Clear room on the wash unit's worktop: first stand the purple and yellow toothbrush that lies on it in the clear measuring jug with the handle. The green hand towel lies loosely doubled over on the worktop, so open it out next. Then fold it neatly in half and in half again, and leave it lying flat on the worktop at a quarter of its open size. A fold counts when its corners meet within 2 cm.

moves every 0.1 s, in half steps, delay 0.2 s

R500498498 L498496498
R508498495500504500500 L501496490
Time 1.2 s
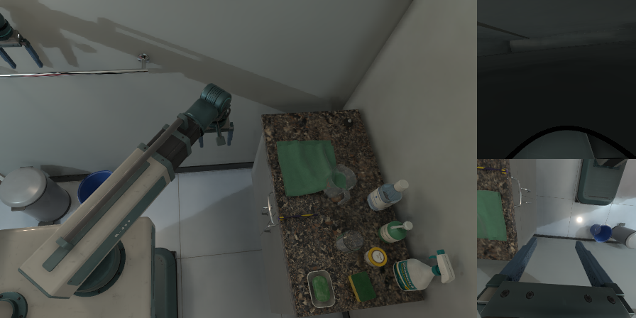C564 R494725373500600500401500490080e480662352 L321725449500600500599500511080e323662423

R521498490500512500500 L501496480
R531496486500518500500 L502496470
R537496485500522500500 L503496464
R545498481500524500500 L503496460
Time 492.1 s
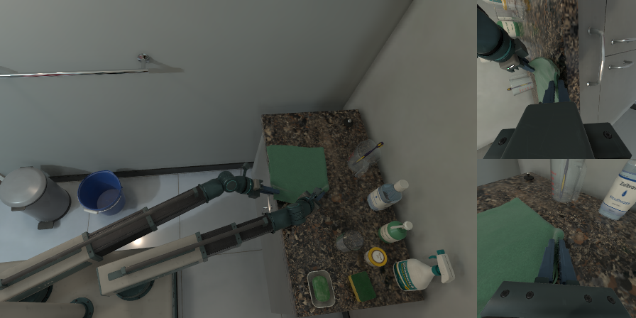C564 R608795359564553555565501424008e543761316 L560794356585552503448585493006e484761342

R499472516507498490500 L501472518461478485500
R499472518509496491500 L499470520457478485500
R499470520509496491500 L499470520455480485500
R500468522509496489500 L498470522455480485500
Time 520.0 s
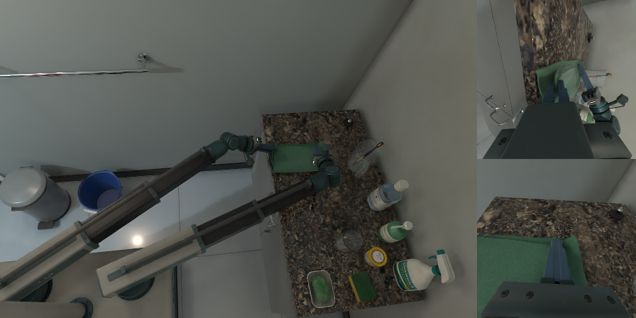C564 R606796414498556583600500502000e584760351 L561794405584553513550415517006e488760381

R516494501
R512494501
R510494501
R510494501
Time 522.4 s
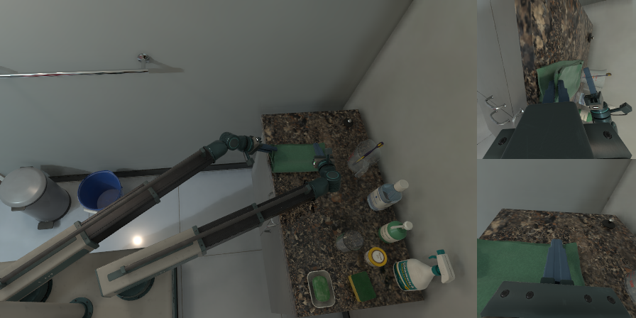C564 R604789412499545589600499502000e583760345 L560794405584553513551415517006e488760381

R465496489500498500500
R467496490
R471496492
R475496492500498500500
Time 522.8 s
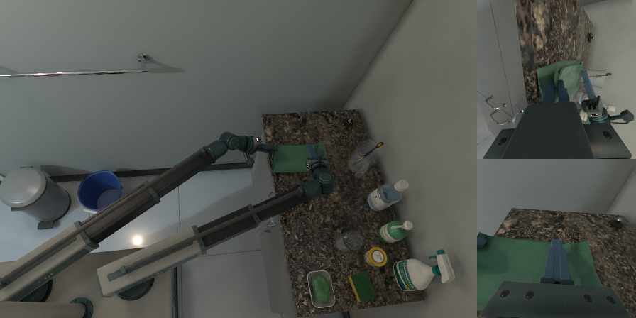C564 R596789409498545589600499503000e575760343 L560794405584553513551415517006e488760381

R484496495
hold
hold
hold
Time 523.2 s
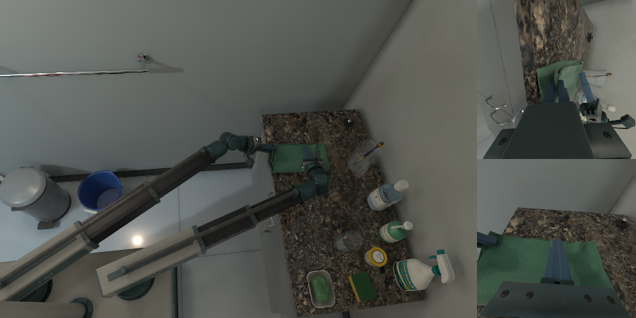C564 R592789408497546589600499504000e571760342 L560794405584553513551415517006e488760381

R488494493500500500514
R479494486500500500508
R475494484
R473492484502500500509
R471492482
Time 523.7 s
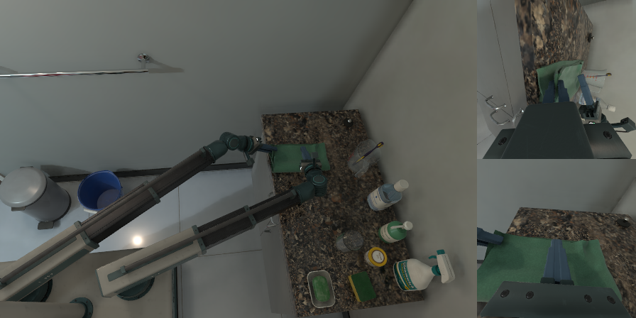C564 R589789407497546589600499504000e569760341 L560794405584553513551415517006e488760381

R469494480502498500507
R467494480
R465496479500498500503
R464496477
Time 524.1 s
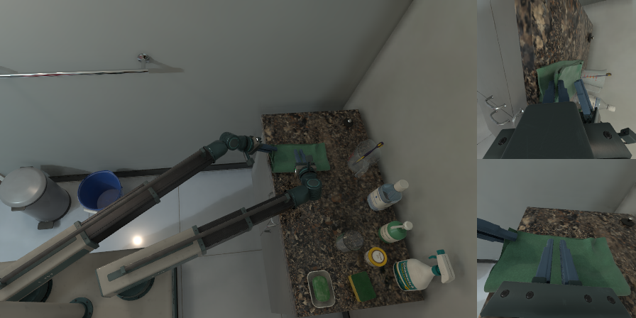C564 R583789403496545589600500505013e563760337 L560794405584553513551415517006e488760381

R464496477500498500503
R462496477
R462496477500498500500
R462498475500496500500
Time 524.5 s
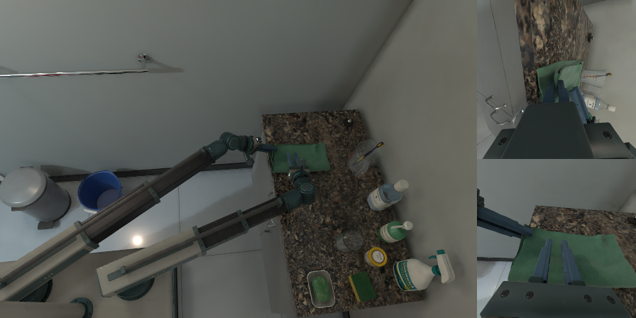C564 R576789398495545589600500506019e556760333 L560794405584553513551415517006e488760381

R466498475498496500503
R471500480498496500500
R477500484498496500500
R483502489496496500500
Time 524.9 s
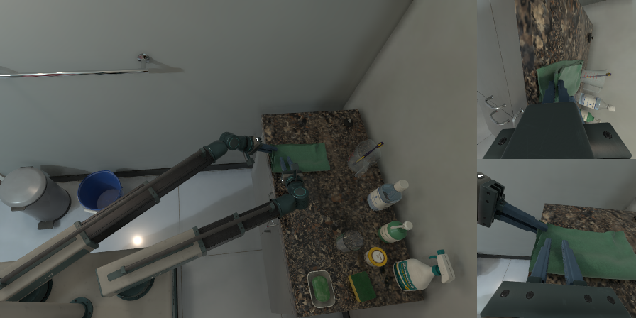C564 R568790393493546588600500508022e550760328 L560794405584553513551415517006e488760381

R487506491496498500500
R490506493494498500500
R492506495494498500500
R496506498494500500500
